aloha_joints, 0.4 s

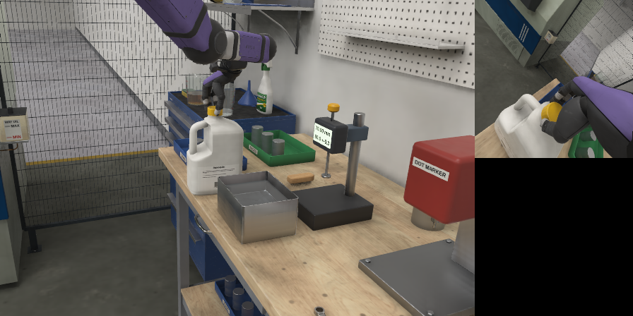R joints 39 44 47 -74 -53 1, 568 -219 267, 1 0 -100, 83 55 1, 36, tips 20 23 121, 21 72 123, 3 76 123, -13 68 119, -28 71 108. Torso joints 601. Base. Camera -729 -158 593, 93 -10 -35, -10 -99 3
[0.685, 0.768, 0.818, -1.287, -0.924, 0.024, 0.39, 0.020, 0.023, 0.121, 0.021, 0.072, 0.123, 0.003, 0.076, 0.123, -0.013, 0.068, 0.119, -0.028, 0.071, 0.108, 0.601, 0.000, 0.000, 0.000]

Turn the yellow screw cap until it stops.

[0.673, 0.682, 0.955, -1.230, -0.957, 0.127, 0.23, 0.020, 0.063, 0.103, 0.020, 0.050, 0.117, 0.005, 0.062, 0.119, -0.012, 0.065, 0.118, -0.028, 0.071, 0.108, 0.601, 0.000, 0.000, 0.000]
